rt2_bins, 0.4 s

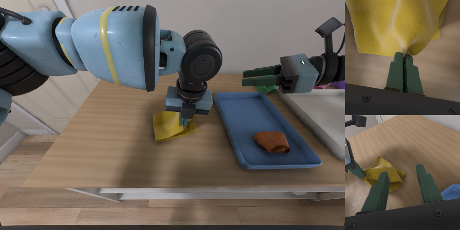R 545 -221 964, 40 83 -38, 90 -43 0, 40. L 470 -35 850, 5 6 -100, -9 -99 -6, 2. Base. Head 0 49. Camera 239 0 1146, 66 0 -75, 0 -100 0

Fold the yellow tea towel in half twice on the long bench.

0 128 128 128 128 128 128 162 138 141 157 148 106 85 252 128 128 128 128 128
